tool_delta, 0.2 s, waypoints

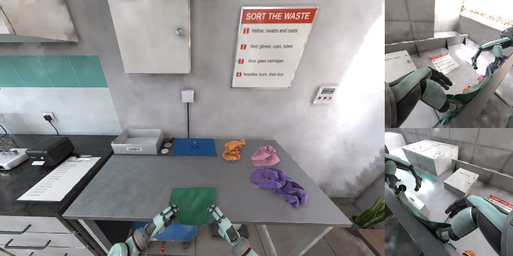R 78 564 277, -48 45 75, -24 -89 38, 37, tips 13 15 104, 18 65 106, 3 64 105. L -74 565 277, 65 46 60, -34 89 -32, 37, tips 13 -15 105, 17 -65 106, 4 -64 105. Base. Head 2 27. Camera 600, 0 49 87, 100 0 0

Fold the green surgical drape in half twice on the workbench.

R497504506500500500496t500503500i500498500m500498500 L498497504500500500496t500494499i500504499m500502500 B500500500
